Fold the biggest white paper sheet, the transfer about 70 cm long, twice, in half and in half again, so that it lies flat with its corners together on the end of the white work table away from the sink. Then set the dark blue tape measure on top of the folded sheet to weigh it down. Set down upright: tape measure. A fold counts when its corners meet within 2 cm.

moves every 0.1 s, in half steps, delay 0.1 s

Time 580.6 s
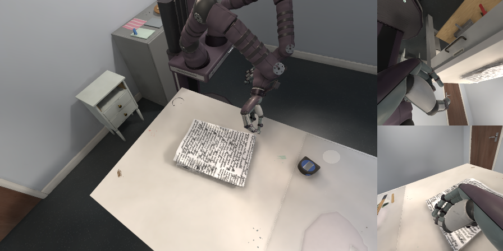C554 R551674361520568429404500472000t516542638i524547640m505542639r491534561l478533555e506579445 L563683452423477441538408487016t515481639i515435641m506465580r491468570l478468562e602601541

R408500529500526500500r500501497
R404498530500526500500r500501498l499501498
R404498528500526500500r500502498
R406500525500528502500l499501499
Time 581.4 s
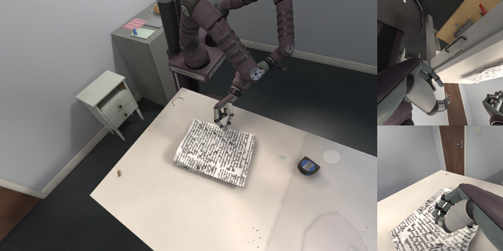C554 R518675368499568426400500502000t516542638i523547640m505542638r491537557l477535552e497575448 L563683452423477441538408487016t515481639i515435641m506465580r491468570l478468562e602601541

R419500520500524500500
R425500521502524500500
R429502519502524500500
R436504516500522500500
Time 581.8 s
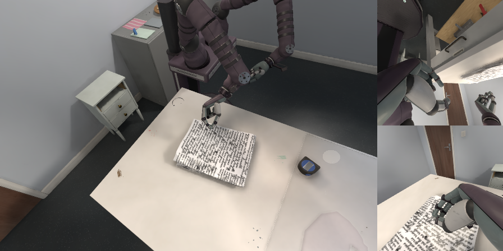C554 R502675372487568428402500518000t516542638i523547640m505542638r491537557l477535552e491573449 L563683452423477441538408487016t515481639i515435641m506465580r491468570l478468562e602601541

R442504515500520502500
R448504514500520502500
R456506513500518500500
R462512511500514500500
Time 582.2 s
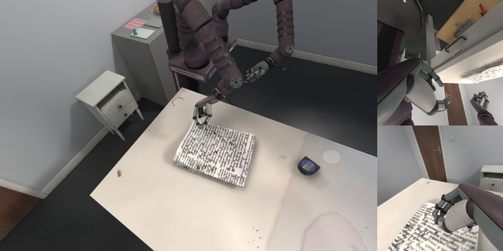C554 R493677374479568430404499529000t516542638i523547640m505542638r491537557l477535552e490573449 L563683452423477441538408487016t515481639i515435641m506465580r491468570l478468562e602601541

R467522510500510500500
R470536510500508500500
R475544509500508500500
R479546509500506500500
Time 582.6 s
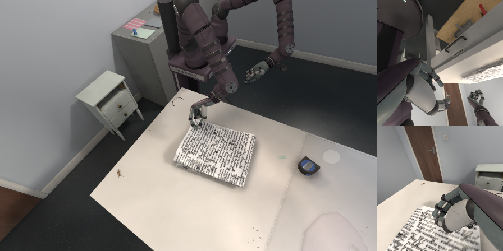C554 R486683375474568432407500536000t516542638i523547640m505542638r491537557l477535552e490575446 L563683452423477441538408487016t515481639i515435641m506465580r491468570l478468562e602601541

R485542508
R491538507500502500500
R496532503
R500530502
